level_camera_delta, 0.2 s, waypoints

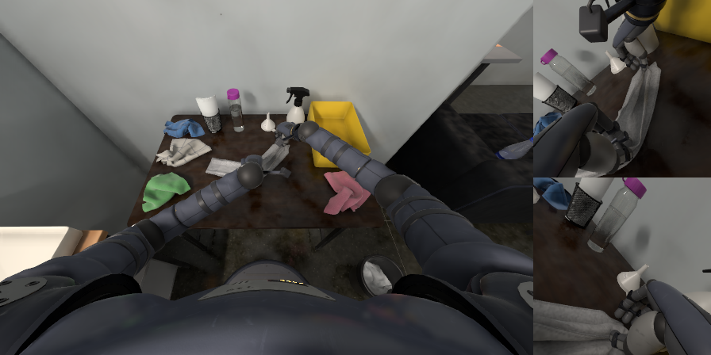R 64 592 572, -10 98 18, -45 -21 87, 18, tips 15 30 124, 21 63 125, 4 63 125, -13 64 121, -27 66 109. L -34 588 391, 0 99 11, 4 11 -99, 0, tips 15 -37 125, 22 -52 126, 4 -50 126, -13 -47 122, -28 -49 110. Base. Head 0 57. Camera 1301, 0 84 54, 100 0 0

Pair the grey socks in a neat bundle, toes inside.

R500500500500500500501t499500500i501500500m500501500r500500500l500500500 L500505499496500500500t502482493i499511495m500505497r500500500l500499500
